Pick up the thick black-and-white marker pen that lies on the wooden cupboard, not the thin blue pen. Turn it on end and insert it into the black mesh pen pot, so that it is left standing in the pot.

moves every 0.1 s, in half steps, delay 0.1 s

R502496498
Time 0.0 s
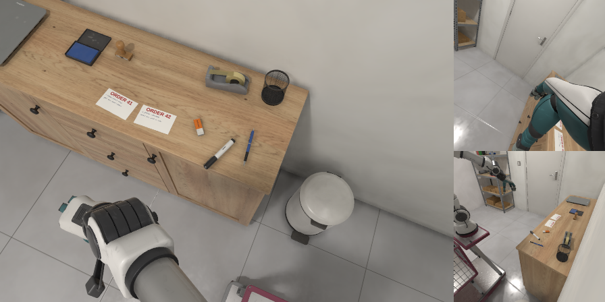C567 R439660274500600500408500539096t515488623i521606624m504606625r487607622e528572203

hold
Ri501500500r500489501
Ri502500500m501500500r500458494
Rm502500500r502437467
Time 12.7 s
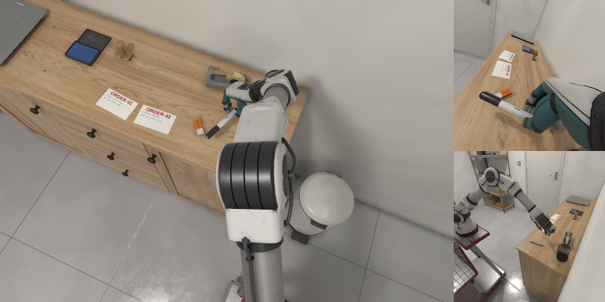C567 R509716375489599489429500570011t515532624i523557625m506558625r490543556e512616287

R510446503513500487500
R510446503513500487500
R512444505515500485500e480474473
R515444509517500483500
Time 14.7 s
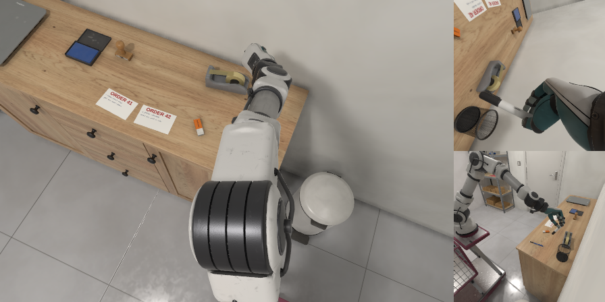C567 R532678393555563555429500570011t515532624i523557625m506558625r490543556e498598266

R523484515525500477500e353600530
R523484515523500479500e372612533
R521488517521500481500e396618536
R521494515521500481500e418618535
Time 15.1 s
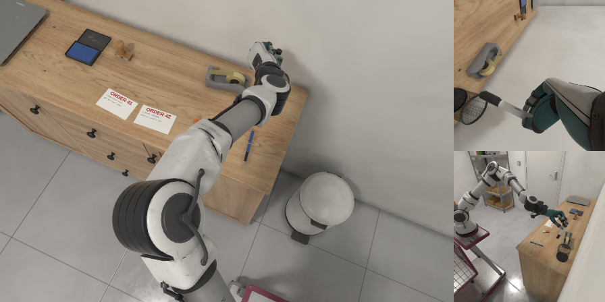C567 R537676396562547563429500570011t515532624i523557625m506558625r490543556e478613271

R519498513519500483500e434616534
R521500509517500485500e450608531
R519502509515500485500e463600528
R516502507513500487500e475588523
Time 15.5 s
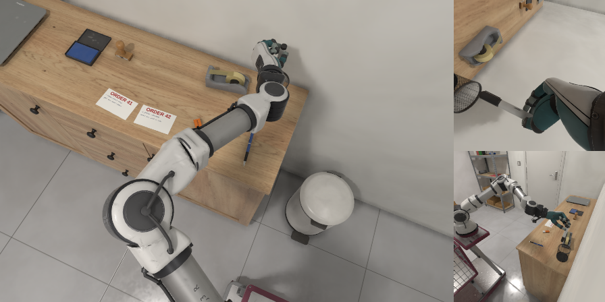C567 R541675399567530568429500570011t515532624i523557625m506558625r490543556e462639278

R514502507509500489500e485572519
R514502505508500492500e491560517
R512502503506500494500e495550514
R508502502e497544510
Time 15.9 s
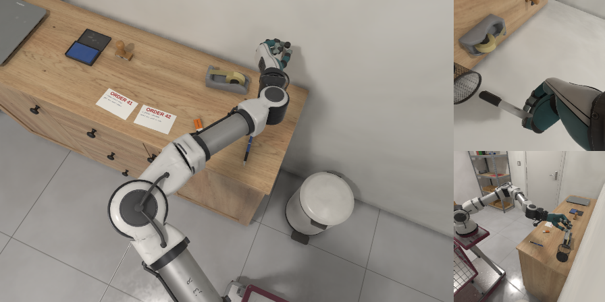C567 R544676401568522570428500570011t515532624i523557625m506558625r490543556e460651282

R506500502504500500500e496536508
Re498528506
hold
R502496498
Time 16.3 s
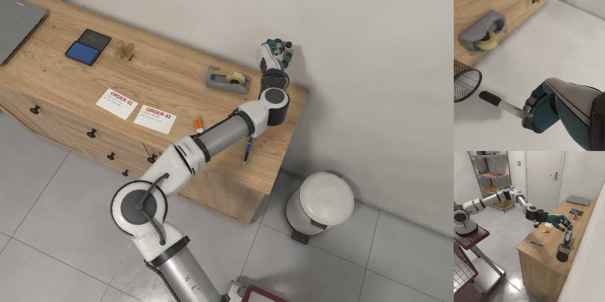C567 R544676402568521570428499570011t515532624i523557625m506558625r490543556e460656283

hold
hold
R500496496500502500500e496512500
R500498496e494522500
R500500498500504500500e494528502
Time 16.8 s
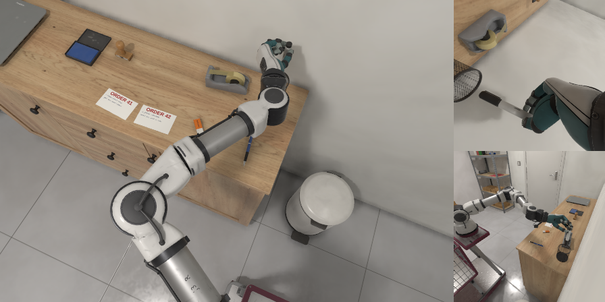C567 R544676402569521570429499570011t515532624i523557625m506558625r490543556e459657283

R502502500500506500500e494530500
R500506500500508500500e492532500
R500508498500508500500e490534499
R498512496500510500500e490534497
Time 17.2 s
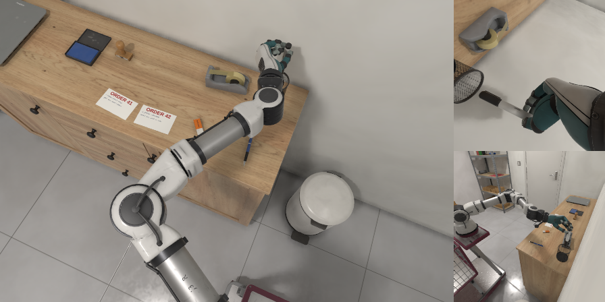C567 R544678402572521566433500574011t515532624i523557625m506558625r490543556e457665283

R498514498500512500500e490534495
R498516498502512498500e490536497
R498520500502512498500e492540496
R498524500500512500500e492546496
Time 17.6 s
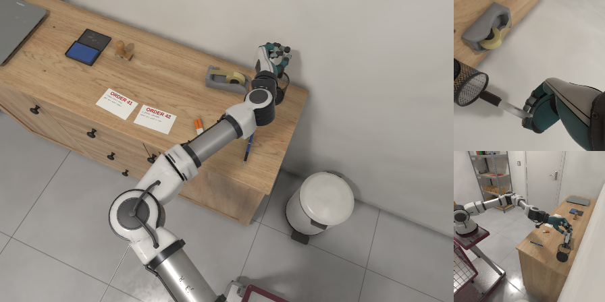C567 R544683402578520560439500579011t515532624i523557625m506558625r490543556e455672282

R500524500500514500500e496550498
R500528498500514500500e496552496
R498528498500512500500e496550496
R498530498500512500500e498548496
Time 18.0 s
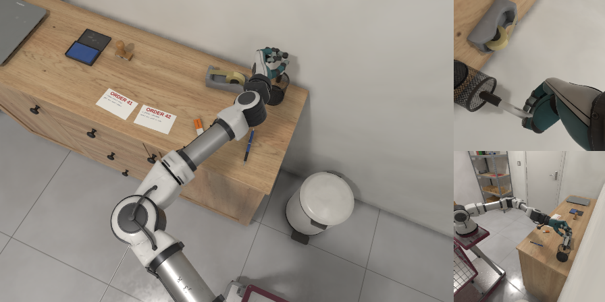C567 R544689402583521552447500585011t515532624i523557625m506558625r490543556e454682281

R500532498502512500500e500546496
R498534500502512500500e502542496
R498532500500510500500e502530498
R500526500500508500500e500516498
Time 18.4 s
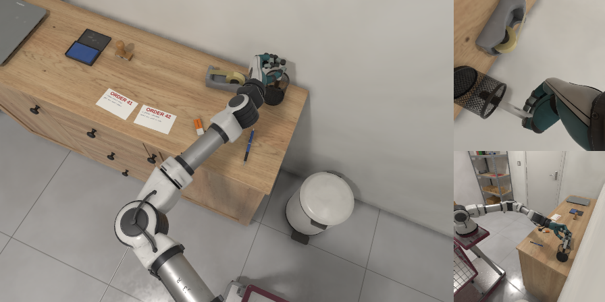C567 R543696402587521545454500589011t515532624i523557625m506558625r490543556e454690280

R500526498500506500500e500510500
R500526498500504500500
R500524498
R500518498
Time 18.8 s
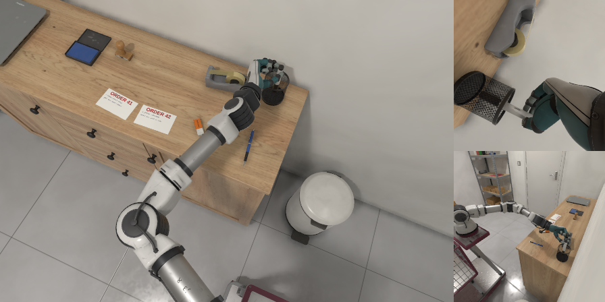C567 R543702402588521542457500590011t515532624i523557625m506558625r490543556e454692280

R500514498
R502508498
R502504498
hold
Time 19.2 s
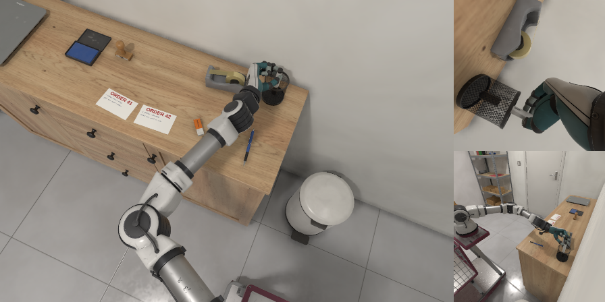C567 R543705403588521542457500590011t515532624i523557625m506558625r490543556e454695279

R502496496
R502496496
hold
hold
R502498498
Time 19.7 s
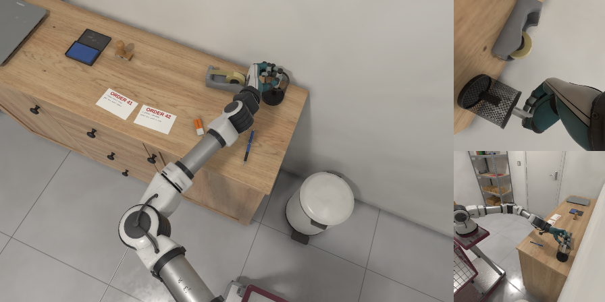C567 R543705402588521542457500590011t515532624i523557625m506558625r490543556e454696279

R502500498
R502502498
hold
R500500498
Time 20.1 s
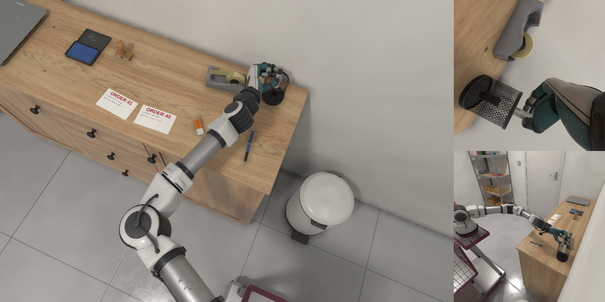C567 R543706402588521542457500590011t515532624i523557625m506558625r490543556e454696279

R500500498
R500502498
R502500498
R502502498
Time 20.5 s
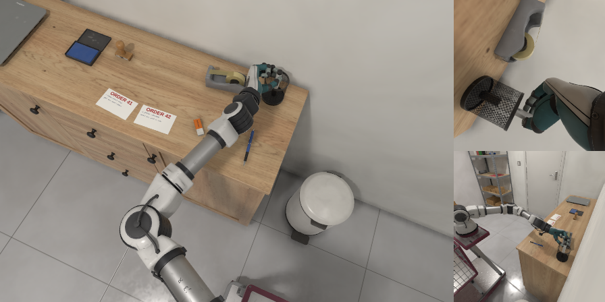C567 R543707403588521542457500590011t515532624i523557625m506558625r490543556e455697279

R500502496
R500502496
R500500496
R502500498
